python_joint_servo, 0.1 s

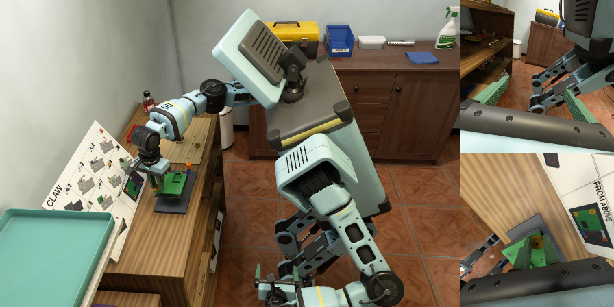R joints 124 -13 -99 44 103 -88 169, 575 88 958, -1 0 -100, 92 -39 -1, 23. L joints -16 32 20 109 -70 96 -107, 166 287 753, -8 -96 -27, -100 8 1, 110. Torso joints 405. Base. Camera 260 990 1839, 5 -77 -63, -100 -2 -4
right.servo_j([2.166, -0.226, -1.734, 0.763, 1.800, -1.538, 2.950])
right.gripper.move(0.023)
left.servo_j([-0.275, 0.560, 0.352, 1.906, -1.215, 1.677, -1.872])
left.gripper.move(0.110)
torso.move(0.405)
base.move(0.000, 0.000, 0.000)

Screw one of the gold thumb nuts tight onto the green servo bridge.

right.servo_j([2.165, -0.235, -1.737, 0.749, 1.798, -1.545, 2.945])
right.gripper.move(0.038)
